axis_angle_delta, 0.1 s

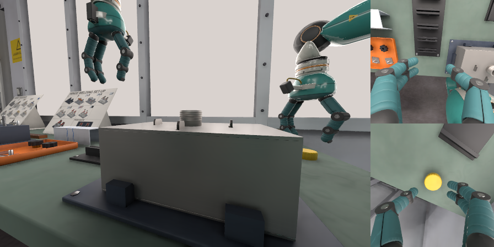R 559 -233 65, 0 -2 -100, 91 41 -1, 58, tips 0 -38 145, 12 38 146, -12 38 146. L 456 263 211, 2 3 -100, -13 -99 -4, 55, tips 0 37 145, 12 -36 147, -12 -36 147. Base. Head 11 4. Camera 184 18 116, 98 19 -8, 19 -98 0

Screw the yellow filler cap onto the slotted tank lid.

right position: 0.0 0.0 -3.3; gripper: 4.2; thumb: 0.0 1.5 -0.3; index: 0.0 -1.2 -0.2; middle: 0.0 -1.2 -0.2
left position: 0.0 0.0 0.0; gripper: 5.6; thumb: 0.0 0.0 0.0; index: 0.0 0.0 0.0; middle: 0.0 -0.1 0.0
